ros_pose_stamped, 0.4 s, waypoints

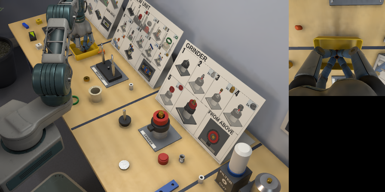R 634 319 836, 0 0 -100, 44 -90 0, 12, tips 0 -15 156, 15 0 157, 0 16 156, -15 0 156. Base. Camera -221 -796 1845, 54 45 -71, 64 -77 0
pose: {position: {x: 0.6336, y: 0.3185, z: 0.8356}, orientation: {x: 0.975, y: 0.223, z: -0.002, w: 0.000}}
gripper: {position: 0.0115}
thumb: {thumb_x: 0.0000, thumb_y: -0.0149, thumb_z: 0.1563}
index: {index_x: 0.0151, index_y: 0.0000, index_z: 0.1565}
middle: {middle_x: 0.0000, middle_y: 0.0156, middle_z: 0.1564}
ring: {ring_x: -0.0155, ring_y: 0.0000, ring_z: 0.1561}
base: {forward: 0.0000, left: 0.0000, turn_left: 0.000}

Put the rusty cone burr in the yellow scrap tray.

pose: {position: {x: 0.6339, y: 0.3188, z: 0.8324}, orientation: {x: 0.975, y: 0.224, z: -0.001, w: -0.001}}
gripper: {position: 0.0000}
thumb: {thumb_x: 0.0000, thumb_y: -0.0100, thumb_z: 0.1535}
index: {index_x: 0.0066, index_y: 0.0000, index_z: 0.1520}
middle: {middle_x: 0.0000, middle_y: 0.0072, middle_z: 0.1520}
ring: {ring_x: -0.0071, ring_y: 0.0000, ring_z: 0.1518}
